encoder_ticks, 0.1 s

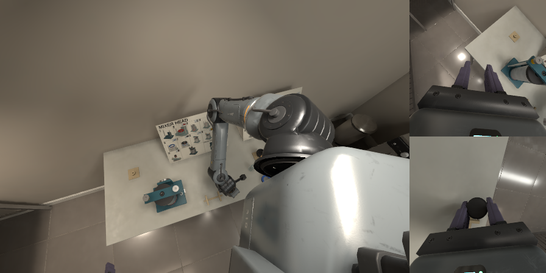R joints 35 37 -121 97 -38 -37 89, 46 -220 81, -27 -5 -96, -78 60 19, 40. L joints 67 59 -105 118 -23 -40 -80, 470 197 344, 55 -21 -81, -36 -93 0, 34. Torso joints 737. Camera 174 -61 1049, 10 -43 -90, -97 -22 0
2448,2473,670,3147,1617,1625,3055,40,2811,2716,855,3388,1782,1591,1143,34,737

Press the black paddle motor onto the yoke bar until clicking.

2483,2471,626,3180,1659,1596,2974,1,2811,2716,855,3388,1782,1591,1143,34,737
